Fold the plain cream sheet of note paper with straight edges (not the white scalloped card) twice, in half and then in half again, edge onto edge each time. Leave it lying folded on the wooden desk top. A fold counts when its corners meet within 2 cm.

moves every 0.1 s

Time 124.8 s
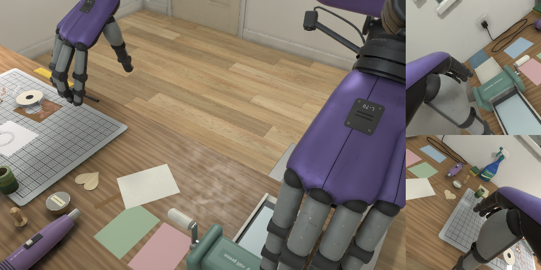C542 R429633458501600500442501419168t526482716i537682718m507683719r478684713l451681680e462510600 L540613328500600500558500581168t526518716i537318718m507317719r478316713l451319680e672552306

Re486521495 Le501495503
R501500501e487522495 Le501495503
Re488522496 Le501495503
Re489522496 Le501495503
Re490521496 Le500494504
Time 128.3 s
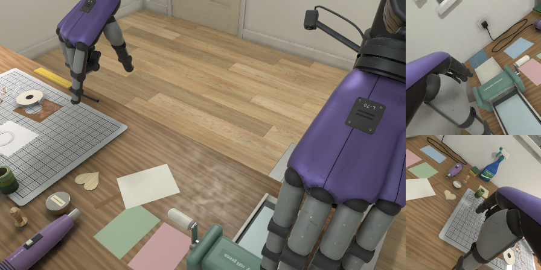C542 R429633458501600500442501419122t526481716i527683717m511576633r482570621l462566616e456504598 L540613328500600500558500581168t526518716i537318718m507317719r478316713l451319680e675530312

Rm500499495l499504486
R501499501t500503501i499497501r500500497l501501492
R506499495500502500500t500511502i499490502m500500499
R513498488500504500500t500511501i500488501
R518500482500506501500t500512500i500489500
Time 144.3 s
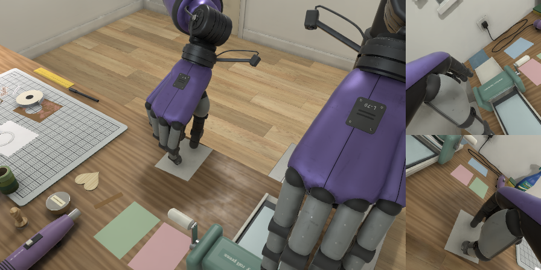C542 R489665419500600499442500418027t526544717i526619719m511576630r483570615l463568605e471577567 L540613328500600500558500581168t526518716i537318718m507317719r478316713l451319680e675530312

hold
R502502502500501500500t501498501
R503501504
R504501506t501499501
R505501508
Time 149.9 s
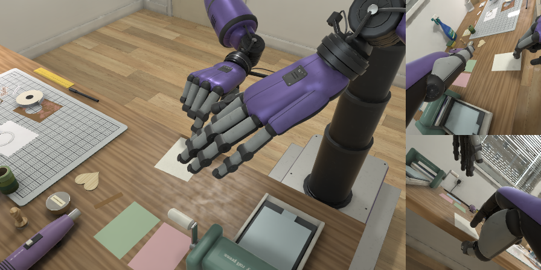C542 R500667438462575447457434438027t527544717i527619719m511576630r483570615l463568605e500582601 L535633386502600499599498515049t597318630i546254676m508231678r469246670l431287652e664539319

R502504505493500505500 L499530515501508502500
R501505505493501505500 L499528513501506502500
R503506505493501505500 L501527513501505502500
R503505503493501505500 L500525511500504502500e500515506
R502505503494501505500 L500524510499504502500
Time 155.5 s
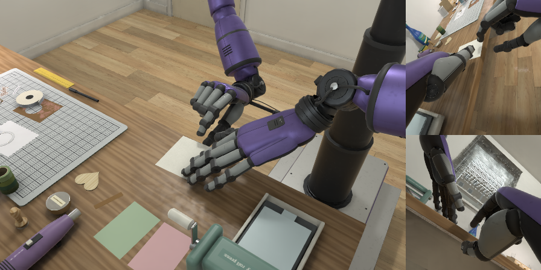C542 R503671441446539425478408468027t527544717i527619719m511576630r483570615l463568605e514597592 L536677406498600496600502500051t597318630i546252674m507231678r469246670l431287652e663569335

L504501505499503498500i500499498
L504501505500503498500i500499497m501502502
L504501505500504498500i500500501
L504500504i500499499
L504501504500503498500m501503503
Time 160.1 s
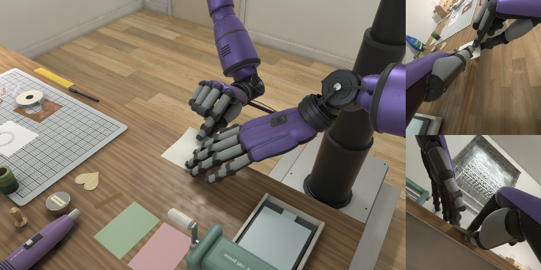C542 R501669439445537425478407470000t526569719i529592720m511576616r483571604l463571594e513597591 L538677409497600496600503492051t597318630i547249670m508231678r469246670l431287652e664567334

Rm500500495r499501495l500501496 Le501508505
Rm500501496r500502496l500501496 Le506515509
Rm500502497l500501497 Le508517511
Rm500502497r499503498l500501498 Lm501503503e508518512
Rm500502498 L502502501499500498500e508519513
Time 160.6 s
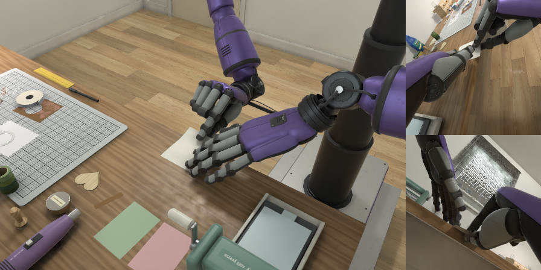C542 R501669439445537425478407470000t526569719i529592720m511578610r482574598l461573589e513597591 L539677409497600497600502492052t597318630i547249670m507231678r469246670l431287652e671577338

Rr499502499 Le507519514
Le507518515
Le507518516
Lm501504504e507518516
Le506518517
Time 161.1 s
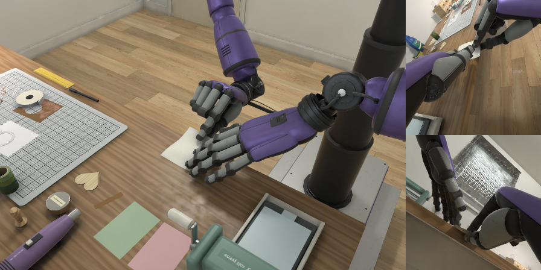C542 R501669439445537425478407470000t526569719i529592720m511579610r482575598l461573589e513597591 L539677409497600496600502492051t597318630i547249670m507232678r469246670l431287652e678588347

Le505518518
Le505517519
Le504517520
Le503516521
Lm501503504e503516522
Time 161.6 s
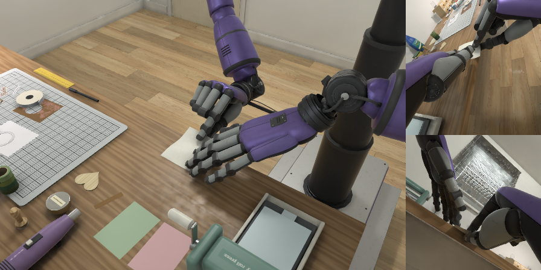C542 R501669439445537425478407470000t526569719i529592720m511579610r482575598l461573589e513597591 L539677409497600497600502492051t597318630i547249670m508232678r469246670l431287652e685598357

R500499500500500498500 L501503500e499511516
R500498500501501495500 L501503499499501498500
R500496500502502493500 L501502498499502498500
R500494500502502493500 L501502496499503498500
R500494500503502493500 L502502494499504497500
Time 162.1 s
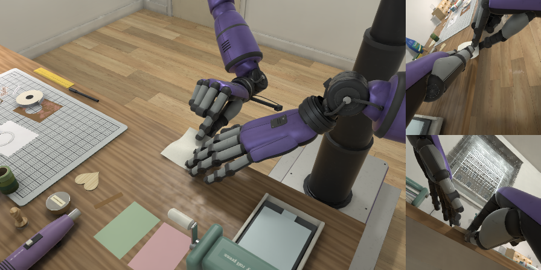C542 R500668439448545428468411467000t526570718i529592720m511579610r482575598l461573589e513595594 L538677408496600496599503489051t597318630i547249670m507232679r469246670l431287652e687601360

R499494500504502493500 L502502492500505497500
R499493498505501493500 L501503491500505497500
R499492498506500494500 L501503489501506497500
R499492499507500495500 L501502489501507497500
R499491498508500495500 L500502487500508497500
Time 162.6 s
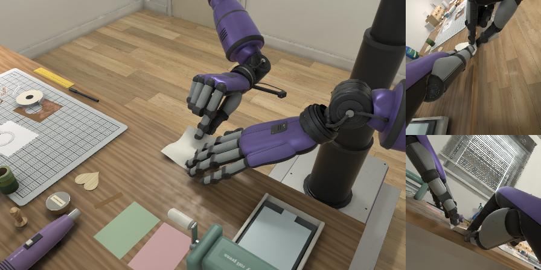C542 R500666438453560435456421457000t526570718i529592720m511579610r482575598l461573589e510590599 L538678403496600496597503477051t597318630i547249670m507231678r469246670l431287652e687596353

R498490498508500494500 L500502487500508497500
R498491498509500494500 L499502486500508497500
R498491497509499494500 L499502486501508497500
R497491496509499493500e483493495 L499502486501508497500
R497491496509500493500 L498503486500508497500
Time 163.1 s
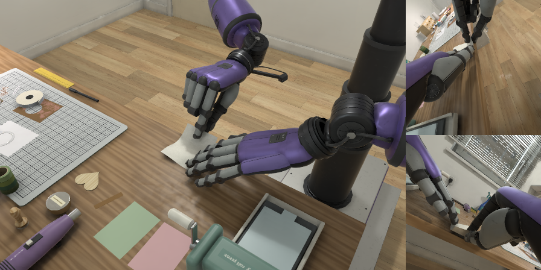C542 R499662437463577448447437444000t526570718i529592720m511579610r482575598l461573589e504584602 L537678395495600497592503462052t597318630i547249670m507231678r469246670l430287652e684588345

R497491496509500494500 L497503486500508497500
R498492496509500494500 L497502486500508496500
R497492496510500493500 L497501486500508496500
R496492495510499493500 L496501487499508496500m502505505
R497491495509499493500e477496479 L496502488499507497500e476484494
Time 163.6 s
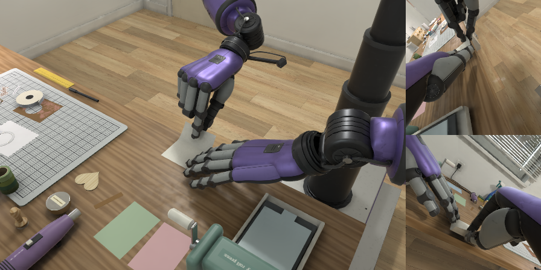C542 R498660435474590464439456434000t526570718i529592721m511579610r482575598l461573589e496581598 L534678388495600498585503447052t597318630i547249670m507231677r469246670l430287652e678580338

R498492495509500493500 L497502490499506497500m502505506
R497493496510500493500 L497502490499506497500m502505506l500499498
R497494495510499494500 L497501491499505497500l500497496
R496494494509499494500 L497501492499505497500
R496495495509500494500 L498501494498504497500l499496495
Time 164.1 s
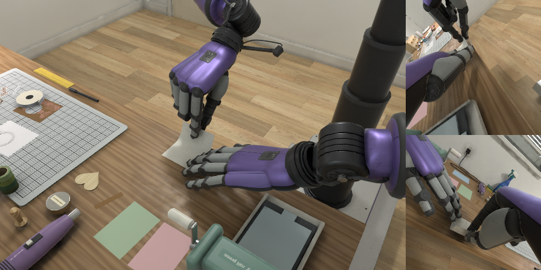C542 R496658433486597481435477428000t526570718i529593721m511579610r482575598l461573589e486580589 L532678384495600500578504438051t597318630i547249670m509232678r469246670l431287653e673575336

R496495495508500494500 L499501496498503497500l499497496
R496495495508500494500 L499501497m500505505
R496496496508500494500
R497496496507500495500
R497497496506499495500e487501474 Lm499504505
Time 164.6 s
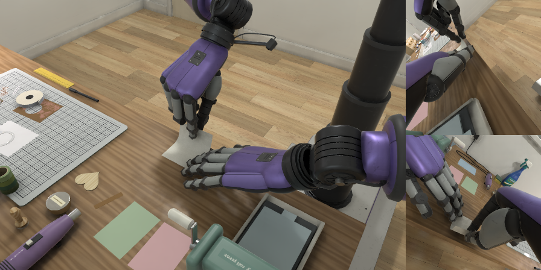C542 R495656431497600496434495425000t526570718i529593721m511579610r482575598l461573589e480580579 L531678383495600500577504436051t597318630i547249670m509232679r469246670l431288653e672575336

R497497497506500496500
R497497497506500496500
R499498498504500497500 L501502499m498504505
hold
hold
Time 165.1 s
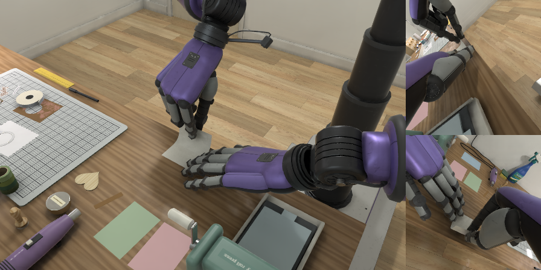C542 R495655430502600503434504425000t526570718i529593721m511579610r482575598l461573589e477580572 L531678383495600500577504436051t597318630i547249670m508232679r469246670l431288653e672575336

R500499501
R498499499501500499500 Lm498504504
R496498496504501497500
R495497494505501496500 Lm498504504
R494496493506501496500
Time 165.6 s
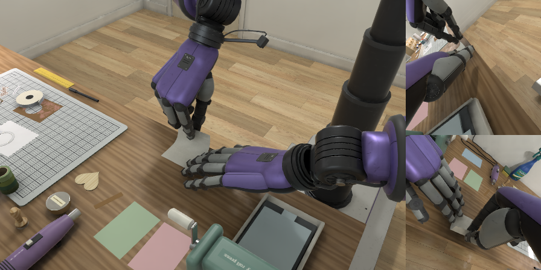C542 R493655429506599508433510426000t526570718i529593721m511579610r482575598l461573589e475580569 L531678383495600500577504436051t597318630i547249670m508232679r469246670l431288653e672575336

R494497492506501496500
R494497492507501496500
R493498492507502496500
R493498491507501495500
R493498491506501495500
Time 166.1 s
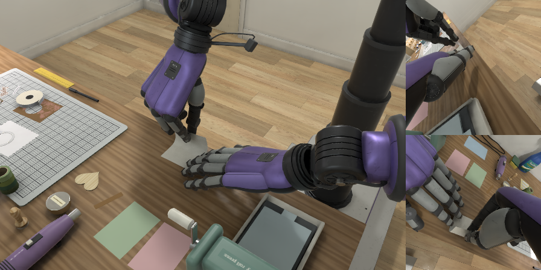C542 R490654425516596521433526430000t526571718i529593721m511579610r482575598l461573589e473583556 L531678383495600500577504436051t597318630i547249670m507232679r469246670l431288653e672575336

R493499490506501495500
R493500491506501496500
R493500491506501496500 Lm499503504
R493501491505501497500
R493502492504500497500
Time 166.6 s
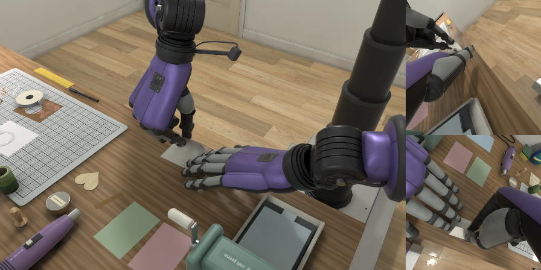C542 R487654420525592532435540435000t526571718i529593721m511579610r482575598l461573589e472584543 L531678383495600500577504436051t597318630i547249670m507231678r469246670l431288653e672575336

R494503492504500497500
R495502493504501498500
R496501493503501498500
R497501495502500499500e499499480
Lm499504504
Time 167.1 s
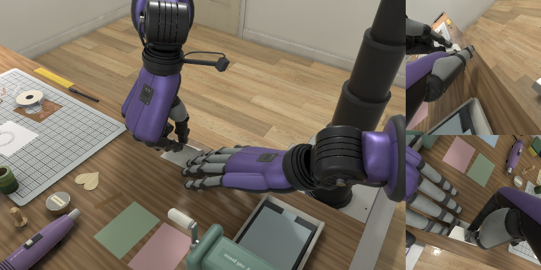C542 R485656417530587539437548439000t526571718i529593721m511579610r482575598l461573589e471584534 L531678383495600500577504436052t597318630i547249670m507231678r469246670l431288653e672575336

R500500500499500500500
hold
hold
hold
hold
R500500501 Lm500504504
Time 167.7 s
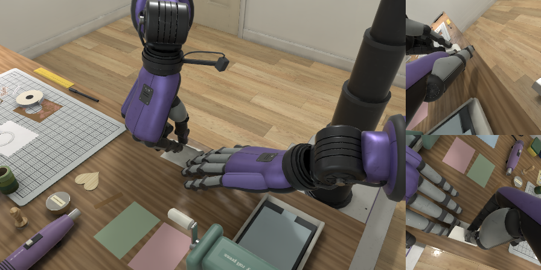C542 R484656417530588538437548438000t526571718i529593721m511579610r482575598l461573589e471584534 L531678383495600500577504436051t597318630i547249670m507231678r469246670l431288653e672575336

hold
R500500501
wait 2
Ri501503501 Lm500504505
hold
Ri501503501
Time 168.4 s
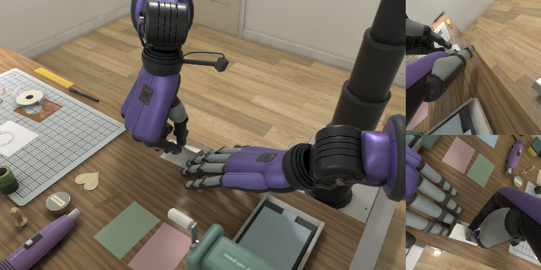C542 R484656417530588538437548438000t526576717i529599722m511579610r482575598l461573589e471584534 L531678383495600500577503436051t597318630i547249670m508231678r469246670l431288653e672575336

Ri501503501
Ri501503501
Ri501503501
Ri501503501
Ri501503501
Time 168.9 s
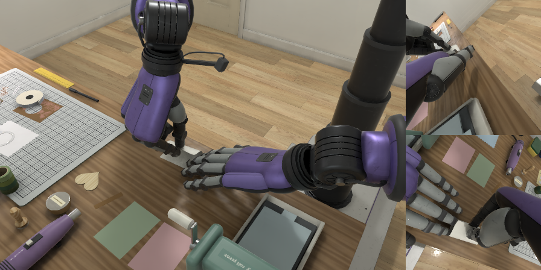C542 R484656417530588538437548438000t527583715i531607724m511579610r482575598l461573589e471584534 L531678383495600500577504436051t597318630i547249670m508231678r469246670l431288653e672575336

hold
Ri502503501 Lm500505505
Ri502503501
Ri502503501
Ri502503500
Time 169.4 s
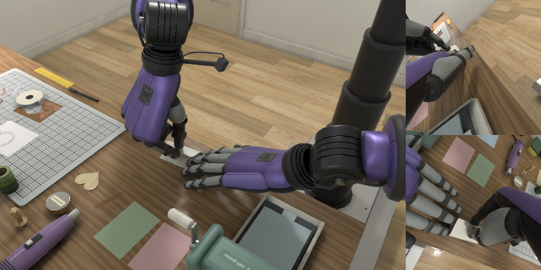C542 R484656417530588538437548438000t527586714i534611725m511579610r482575598l461573589e471584534 L531678383495600500577504436051t597318630i547249670m508232678r469246670l431288653e672575336

Ri502503501
hold
Ri500503500
Ri500503500
Lm499504505
